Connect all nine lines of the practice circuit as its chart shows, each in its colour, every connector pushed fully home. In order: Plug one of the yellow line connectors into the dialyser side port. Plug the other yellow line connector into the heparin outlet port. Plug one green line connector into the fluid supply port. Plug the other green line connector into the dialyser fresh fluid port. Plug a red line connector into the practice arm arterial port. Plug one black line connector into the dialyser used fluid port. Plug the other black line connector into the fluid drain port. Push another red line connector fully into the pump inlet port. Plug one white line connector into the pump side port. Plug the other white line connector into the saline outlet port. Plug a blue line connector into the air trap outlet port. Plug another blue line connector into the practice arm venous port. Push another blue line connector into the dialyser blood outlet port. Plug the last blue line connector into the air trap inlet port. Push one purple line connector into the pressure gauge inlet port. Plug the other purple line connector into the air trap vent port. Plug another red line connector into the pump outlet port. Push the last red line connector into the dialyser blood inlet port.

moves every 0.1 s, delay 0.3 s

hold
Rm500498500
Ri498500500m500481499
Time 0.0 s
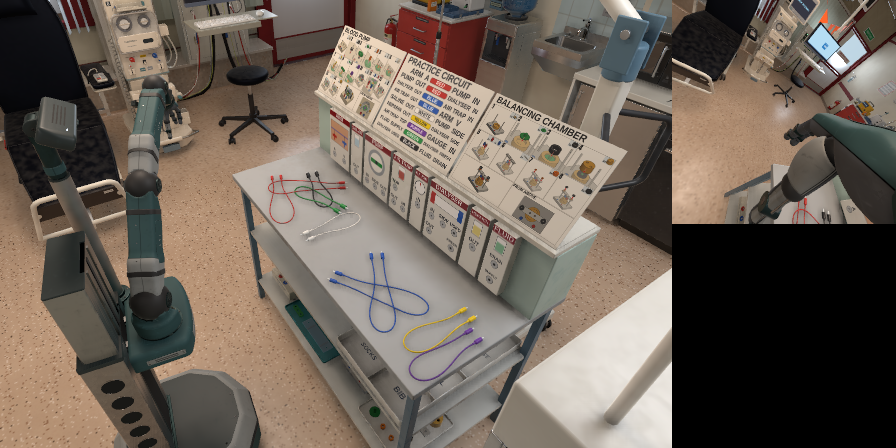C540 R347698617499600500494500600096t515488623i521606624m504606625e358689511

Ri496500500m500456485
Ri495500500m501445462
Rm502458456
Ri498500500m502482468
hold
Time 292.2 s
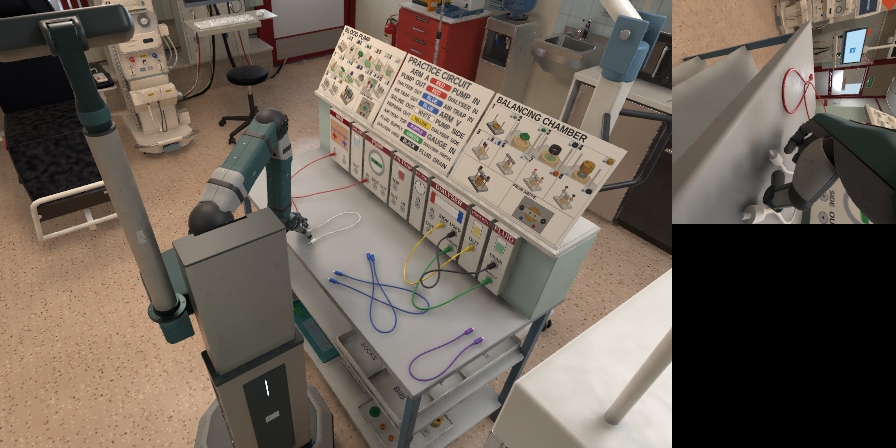C540 R472785572563576520471500596018t517523606i517568608m506543574e452654538

Rt501501500i500503501m500500501
hold
Rt500499501i499505501
R500502500t501504501i500497502
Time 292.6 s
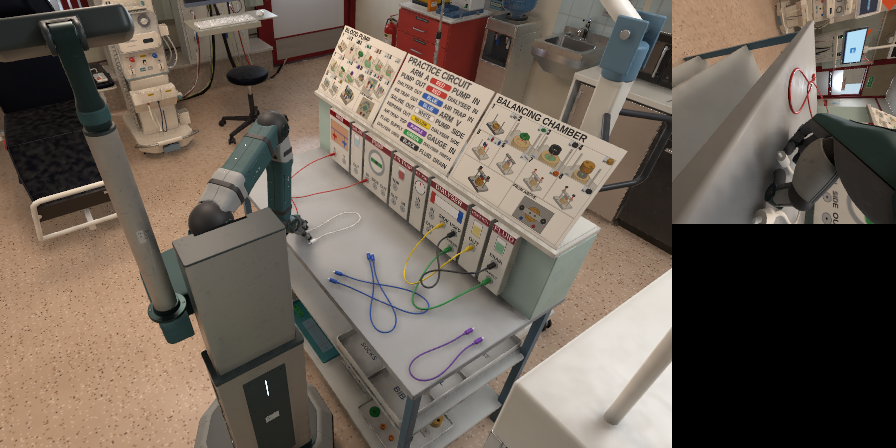C540 R472787572563576520471499596012t517527606i518565607m506543573e452656538

R500503499
R500504498i500496501
Rt501503500i501495500
hold
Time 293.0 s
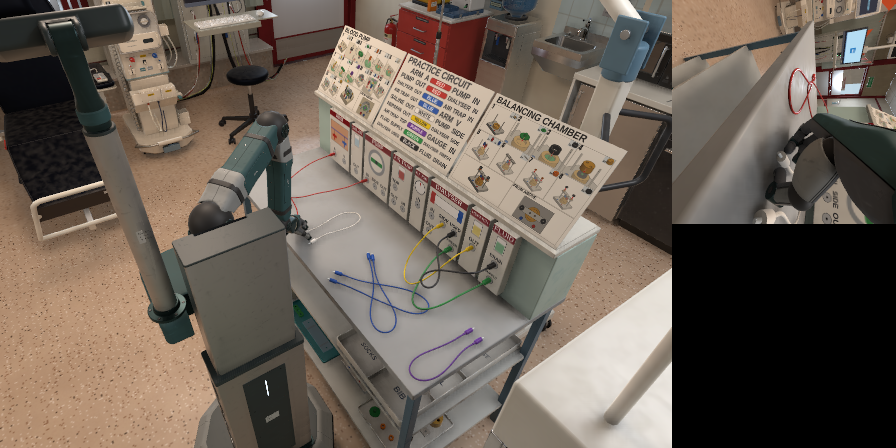C540 R472786572563575520470499596011t517529606i517565608m506543574e452656538

Rt501502500i501495500
Rt501502500i501495500
Rt501502500
Rt501503500i501495500
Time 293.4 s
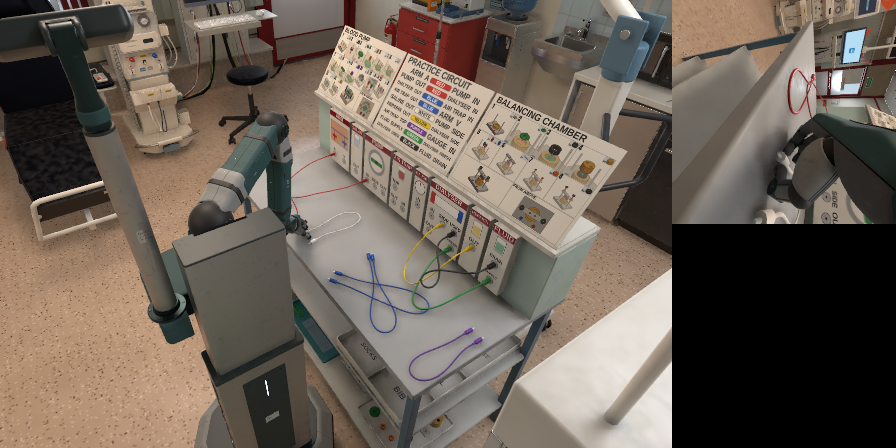C540 R472786572563575520471499596007t517532606i518563607m506543574e452656538

Rt501499500i500499500
Rt501501499i500498499m500500499
Rt501503498i501496498m500500497
hold
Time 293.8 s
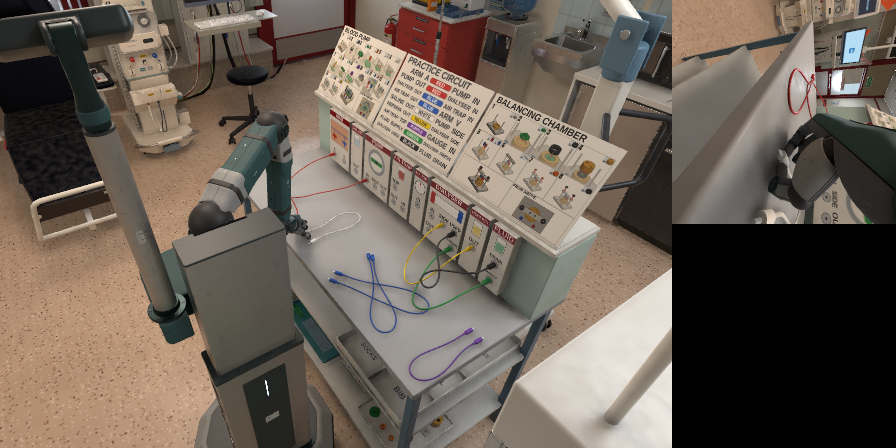C540 R472786572562575520471499596004t517533606i518561607m506543574e452656538

Rt501503499i501495499m500500497
Rm500500497
Rm500500497
Rt500503500m500500497
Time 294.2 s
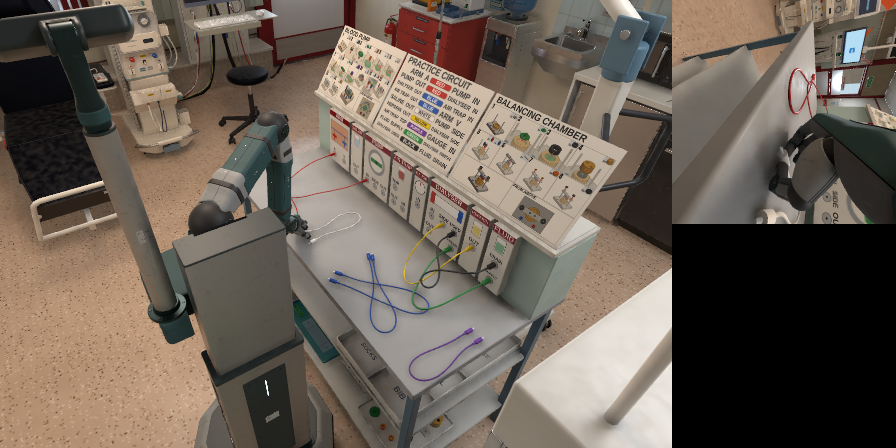C540 R472787572562575520471499596002t518535604i518560606m506543570e452656538

Rm500500497
R500504498498503505500i501495499m500500497
R501504498496507510500m500500497
R501506498496509513500
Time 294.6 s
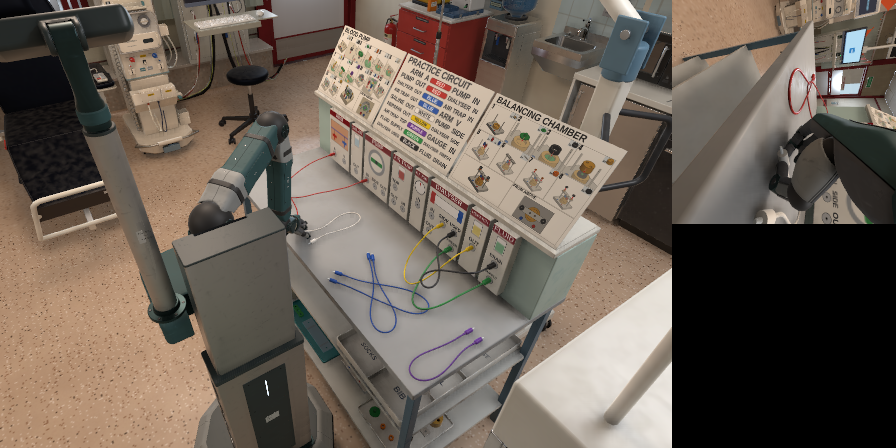C540 R472787572562576520471499596002t517535605i518560606m506544567e452656538

R501507497497511514500t501503499m500501498
R500507497497512514500
R500507497497513514500
R501507497498514514500
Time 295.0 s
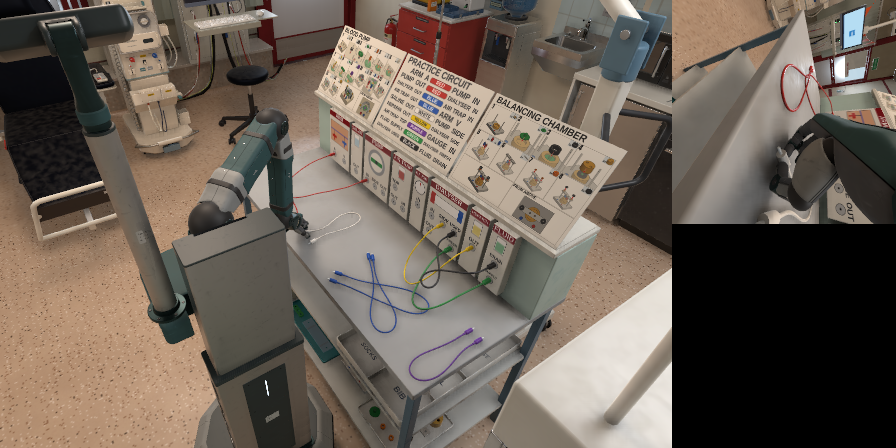C540 R472787572549587508486499599002t517535605i519560606m506544564e452652536

R501507497499514513500
R501507497500514513500
R502507497500515513500
R502507497500515512500
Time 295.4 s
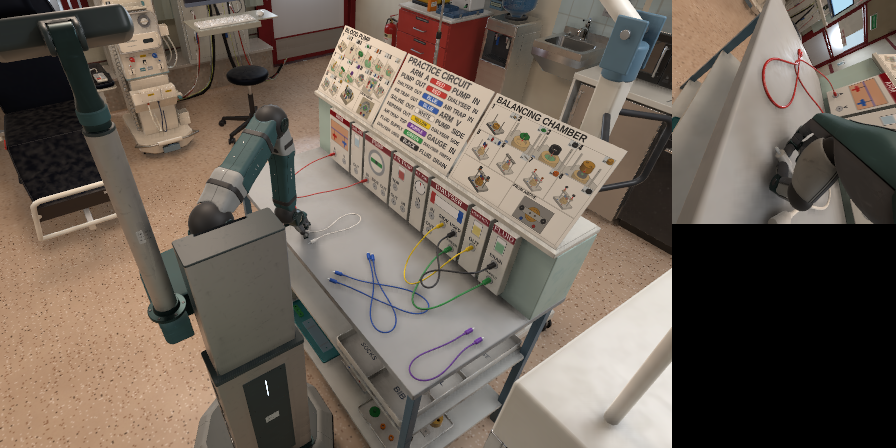C540 R471787571533594500503498600002t517535605i519559606m506545563e453649535

R502507497501515512500
R502507496502516511500
R502507496503516511500
R502507496503516511500
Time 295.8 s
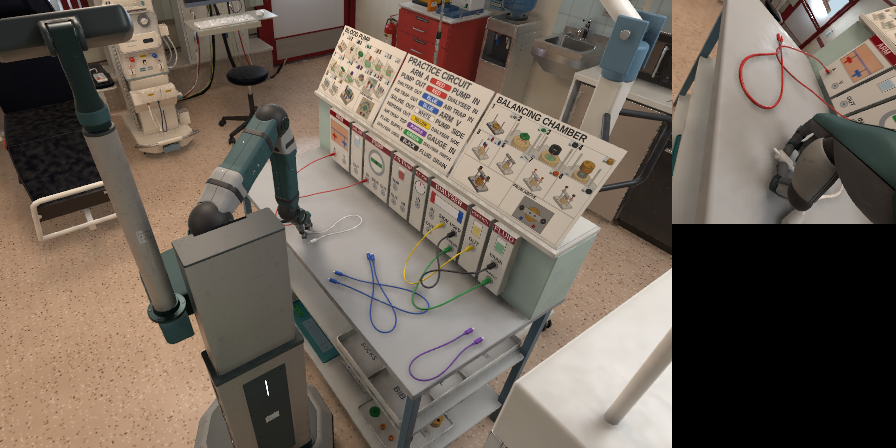C540 R470788571514599497528499596002t517535605i519558605m506545563e454648534

R502506496504516510500
R501506497504516510500
R501506497505516510500
R501506497506516510500
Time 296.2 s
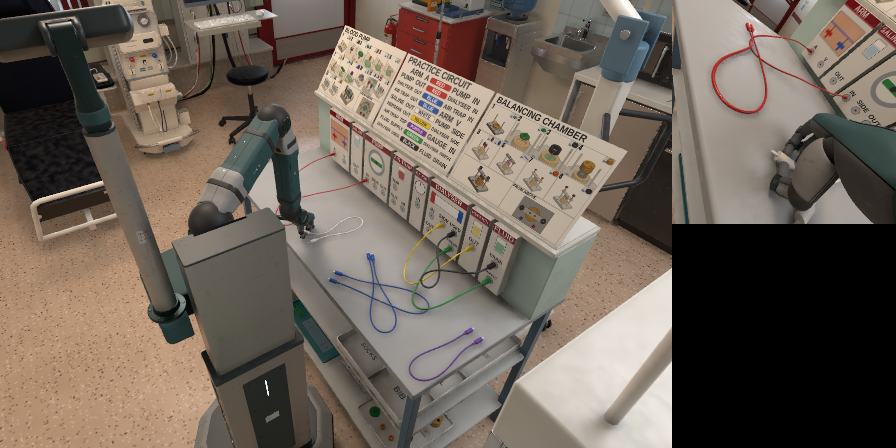C540 R470788571500600502547498588000t517536604i519557605m506545563e455649533

R500506498507516509500
R499507498507515509500
R499507498508515509500
R499507498509515509500
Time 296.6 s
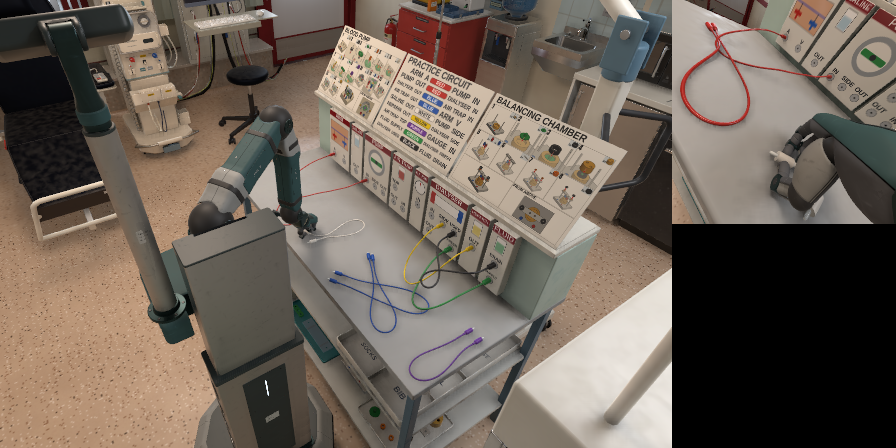C540 R470788571487598514568499573000t516536603i519558605m506545563e456650533

R499507498510515509500
R498507498511514508500
R498507498511513508500
R498507499512513508500
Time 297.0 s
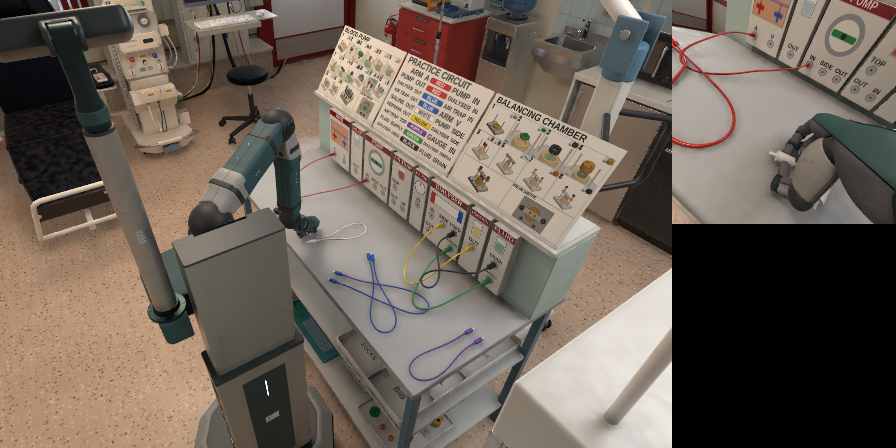C540 R469788572480594529581499559001t516536603i519559606m506545563e458652534

R498507499513512508500
R499507499513511507500
R499507499511509506500
R499507499507505504500
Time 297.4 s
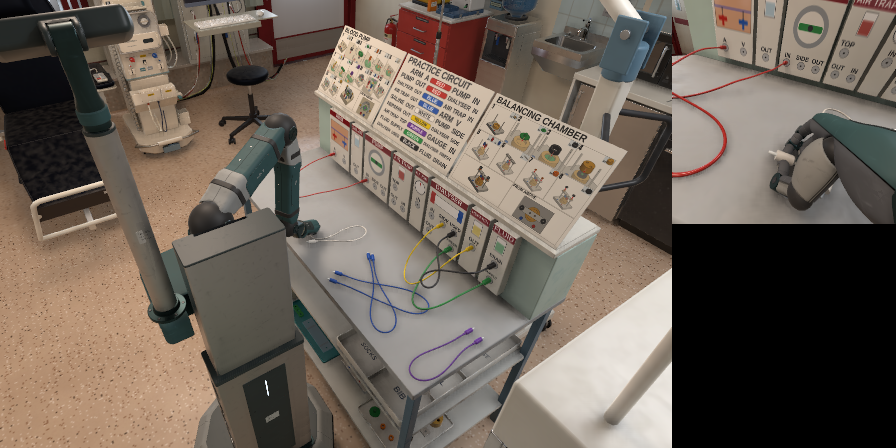C540 R469788572478584549590499543000t518536603i519558606m506545563e459658536

hold
hold
hold
hold
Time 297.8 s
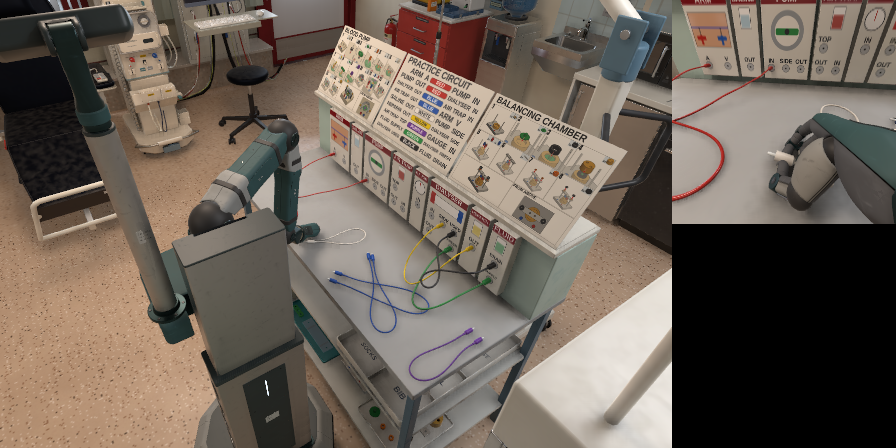C540 R469787572478577560593499535001t518536604i519559606m506545563e460662537

hold
hold
hold
Rt501508498i501492497m500500501
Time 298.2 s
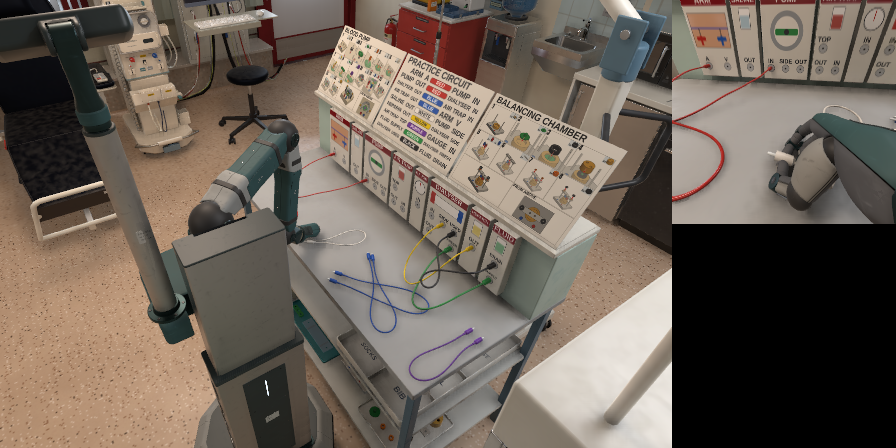C540 R469787572478577560593499535001t518535604i519558606m506545563e460662537

Rt501514494i502486493
Rt501516492i502484491
Rt501516492m500500499
Ri502484492
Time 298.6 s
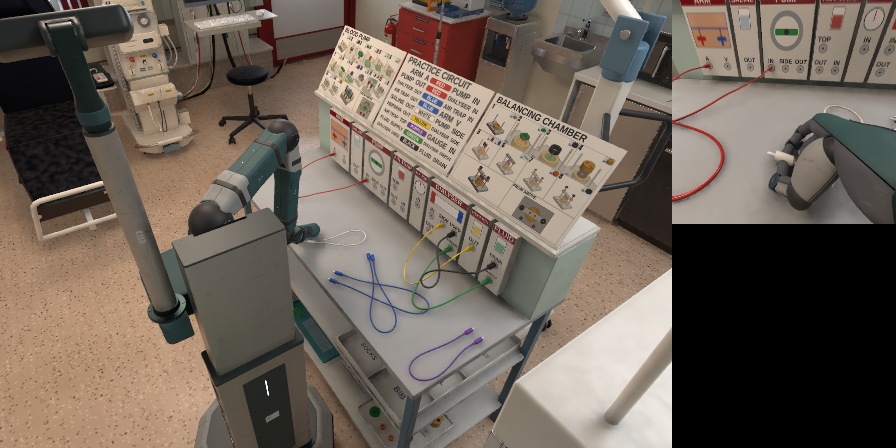C540 R469788572478577560593499535000t519536604i519558606m506544564e460662537

hold
hold
hold
hold
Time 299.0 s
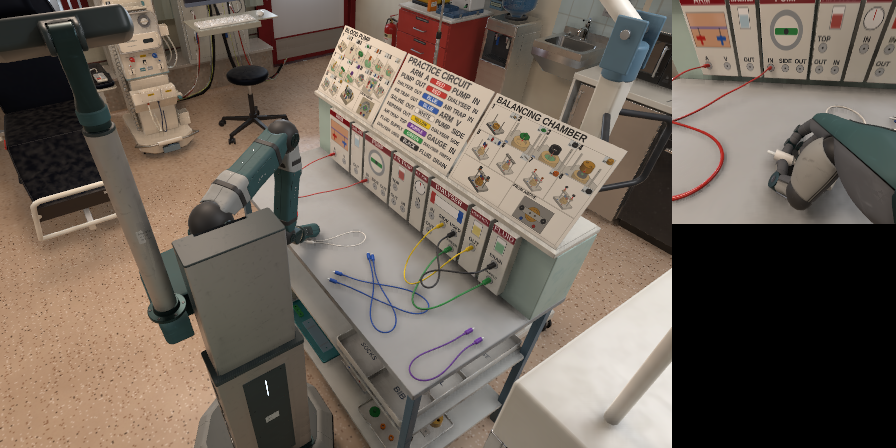C540 R469788572478577560594499535000t519536604i520558606m506544563e460662537

hold
hold
hold
hold
hold
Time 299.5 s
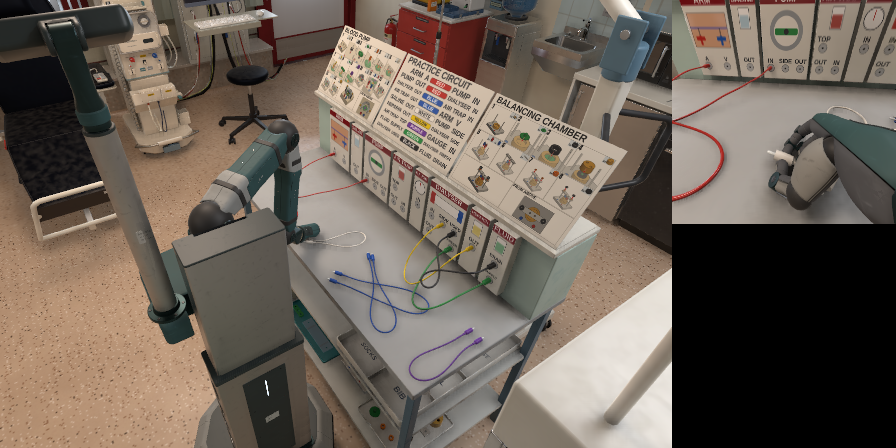C540 R469788572478577560594499535000t519536604i520558606m506544563e460662537

hold
hold
hold
hold
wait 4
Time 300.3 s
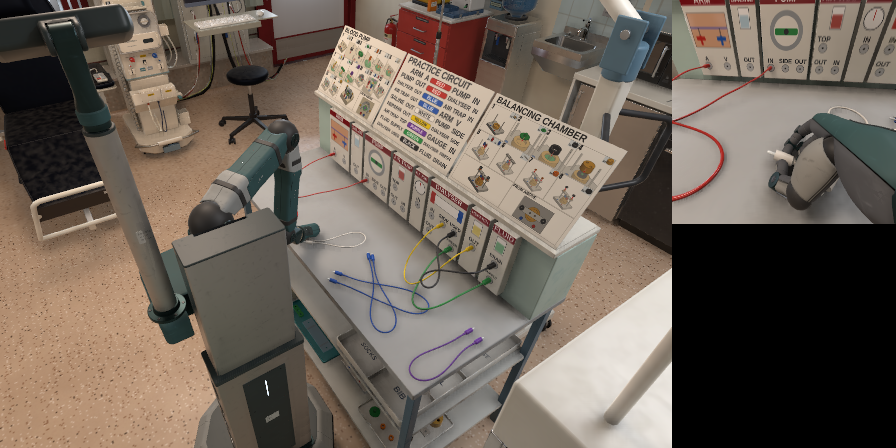C540 R469788572478577560594499535000t519536604i520558606m506544563e460662537

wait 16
R500500501500501501500
R502492501501501501500
R505480502502503501500
R509470501503504502500t502513493i502487493m500501499
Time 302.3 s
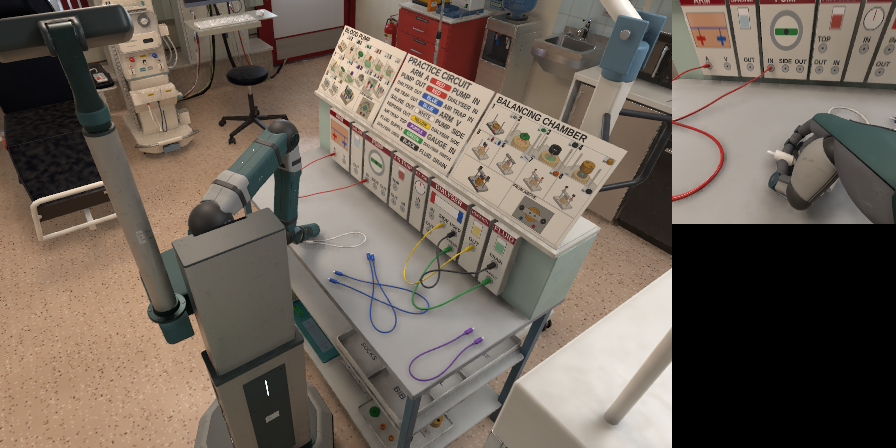C540 R469787572478577560594500535000t518536604i520558607m506544563e460662537

R517463502505507503500t501509495i501491495m500501498
R525459504507509503500t501506497i501493497
R532459504508511503500
R536461504508512504500t501507497m500500501
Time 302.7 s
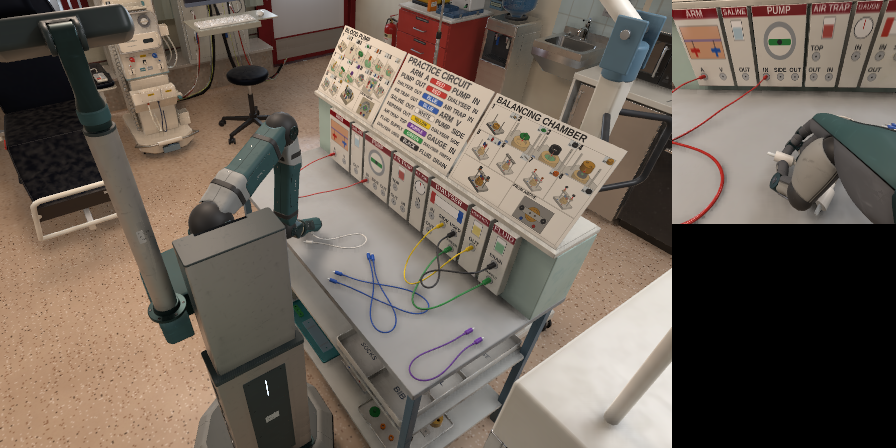C540 R473776573480574565596501529000t518536605i518558607m506545562e460651532

R540464505507512505500
R543467507506513507500
R546472511505513509500
R546478515503512511500
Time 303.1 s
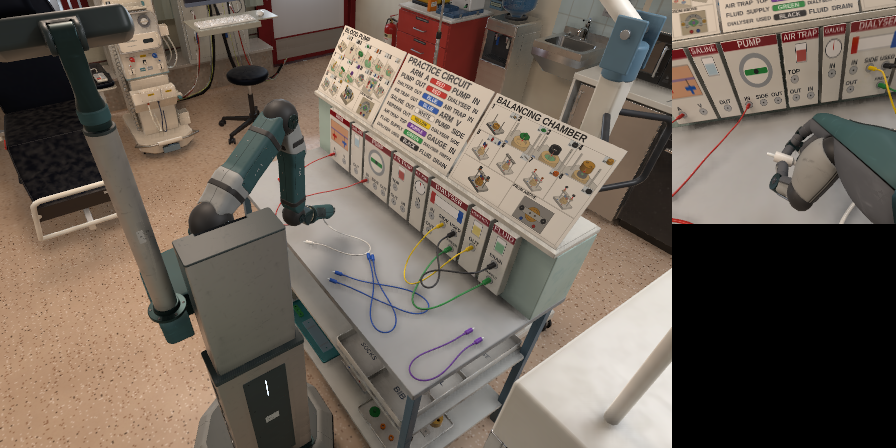C540 R488759576487565575599504513001t518535605i518558608m506545562e461638523

R541485518501512513500t501509496i502491495
R535491518501511514500t501511494i502489493
R528497519500510515500t502513493i503487492
R521503521499510516500t502515492i503486491
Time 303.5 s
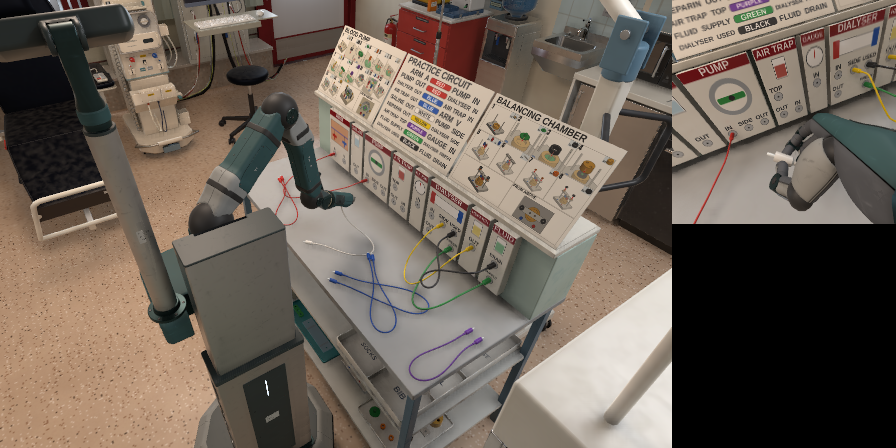C540 R507749583491559580598521495001t518535605i518558607m506545562e462632516

R516507523498509516500t502516491i503485490
R513509524498509515500t503517491i504484490
R511510524498510515500t502518490i503483489
R510512524498511515500t503518490
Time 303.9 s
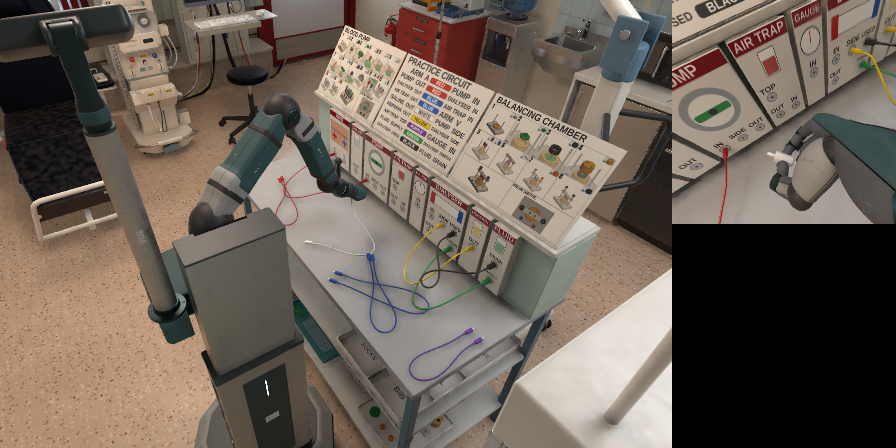C540 R516749593490558581589542481000t517536604i519558607m506545562e464635518

R509515525499511514500
R509517526499512513500
R510518526500513513500
R510518525500514512500
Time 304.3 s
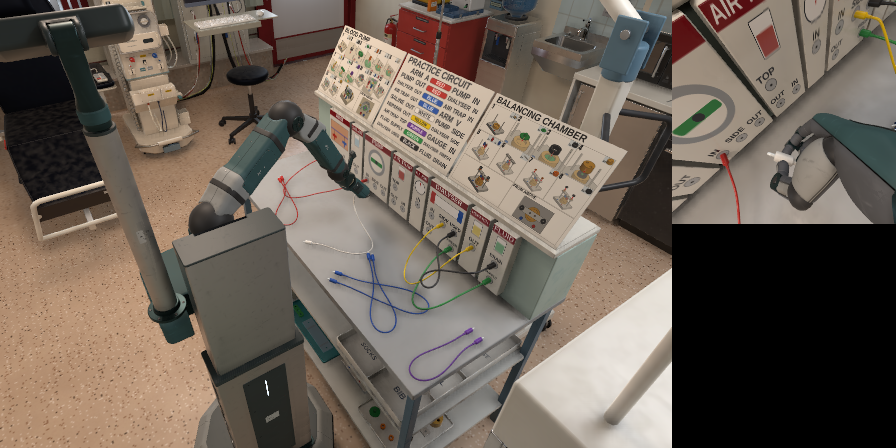C540 R520756605490558581571561465000t517537605i519558607m506545562e466643523

R510520525501514511500
R511522525501515510500
R512522524501515510500
R511519522501514508500
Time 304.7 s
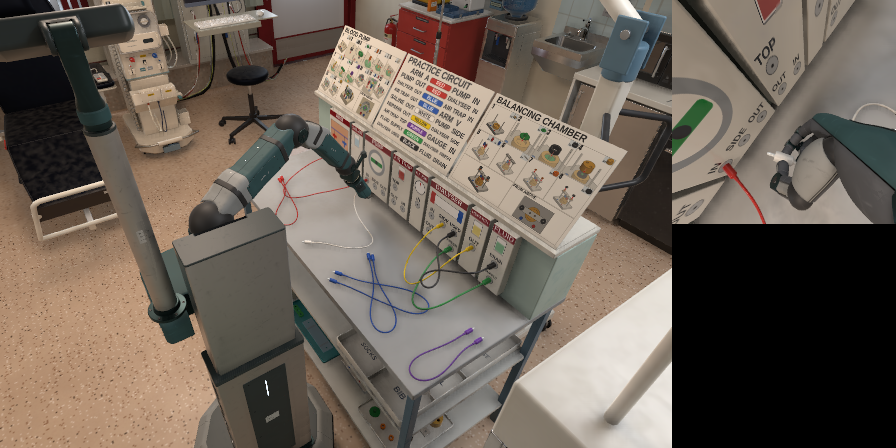C540 R524763615496557582553571454000t517537605i519558607m506545562e468657530

R508515517502511506500
R505510512501508504500
R503505506501505502500
Rt503516491i503484490
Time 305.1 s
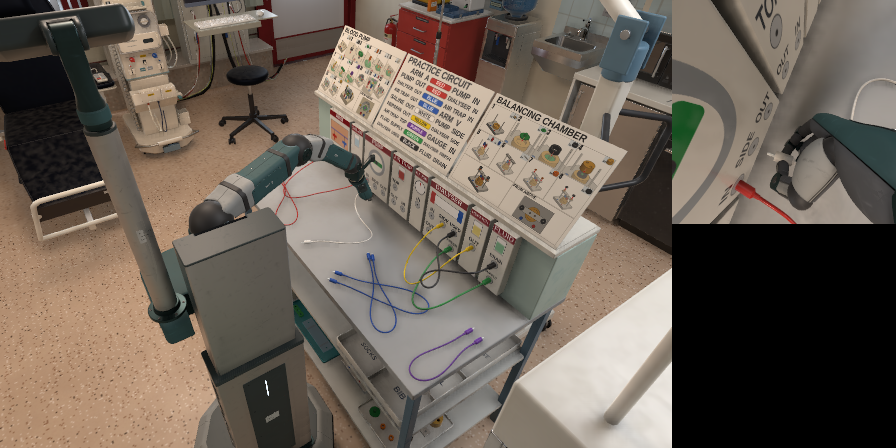C540 R529772625506555583532578446000t517537605i519558607m506545562e469675534

Rt502512494i502487493m500500499
Rt502508497i501491496
Ri502492496
hold
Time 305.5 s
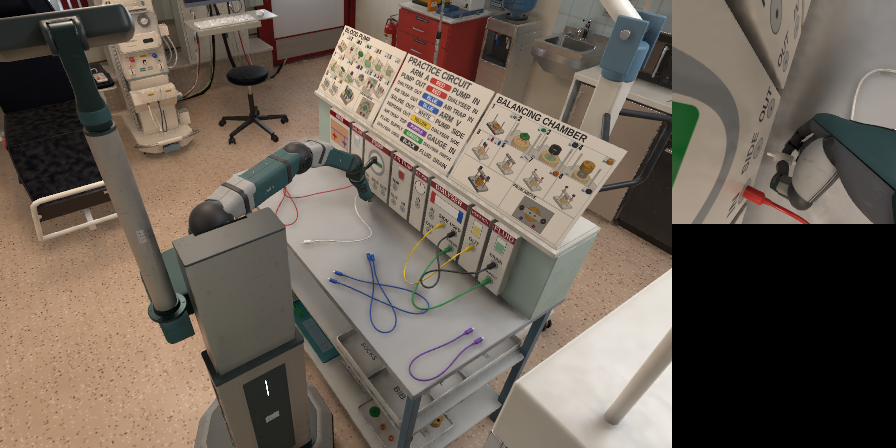C540 R530772626508555583530578445000t517536605i518558607m506545562e469679535

R502499500m500500501
R504498500
R506498501
R506498501499500500500
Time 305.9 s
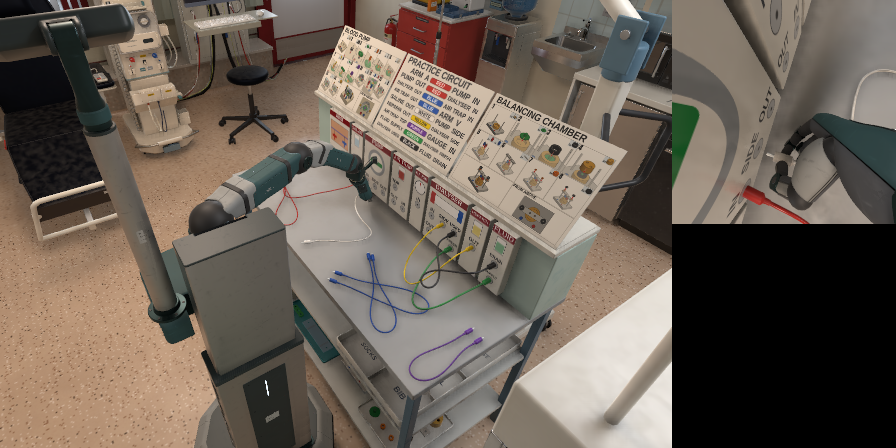C540 R530772626508555583530578445001t518536606i520558608m506545562e469679534

R505499501
R504499502
R504499502
R503499502
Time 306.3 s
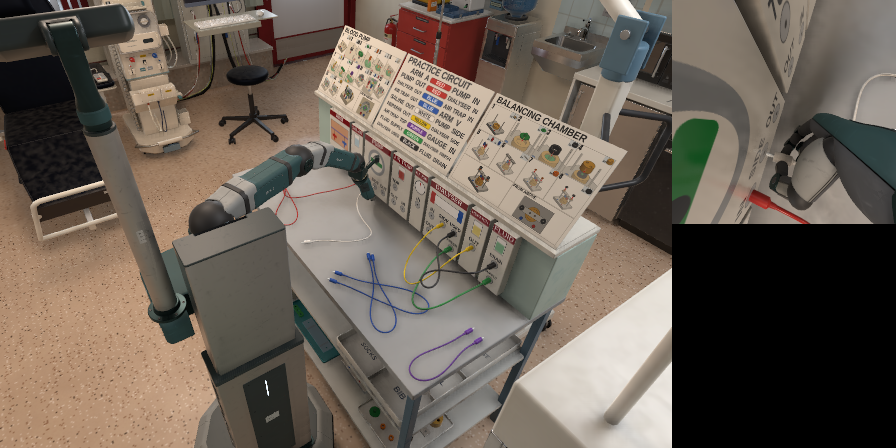C540 R533772626508556583530578445001t518536606i520558608m506545562e470682534

R502499501
Rt502510495i501489494
Rt502512494i501488493
Rt503514493i502486492
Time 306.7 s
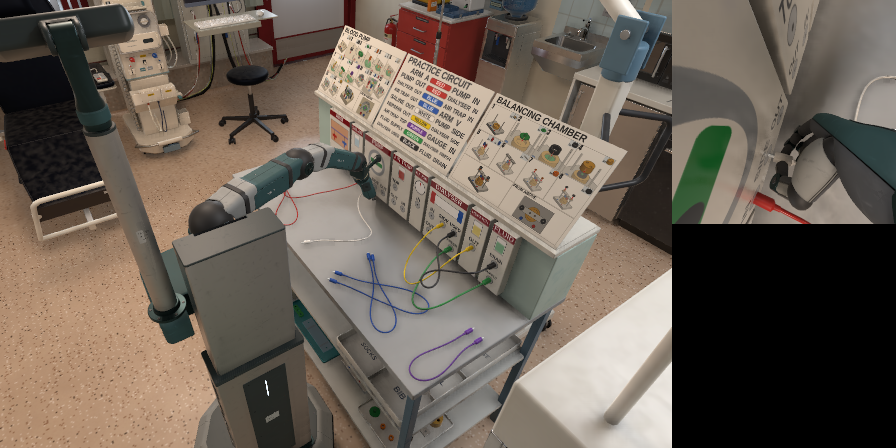C540 R534771627508556583530578445001t517536605i520558608m506545562e470684534

Rt503516491i503485490
Rt504518489i504482488
R502498501
R503497502
